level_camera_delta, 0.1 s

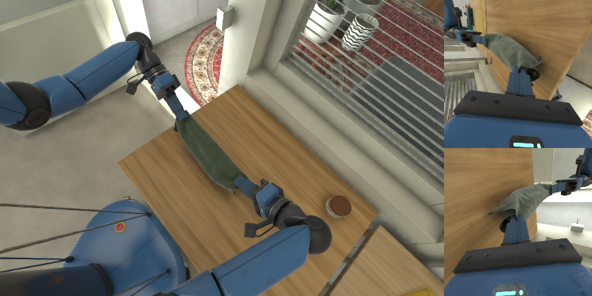R 107 591 183, -55 54 64, -35 -84 40, 2. L -69 587 390, 55 54 -64, -35 84 41, 3. Base. Camera 679, 9 90 43, 100 -9 0

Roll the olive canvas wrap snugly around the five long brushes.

R509505506500500500499 L507506506500500500503
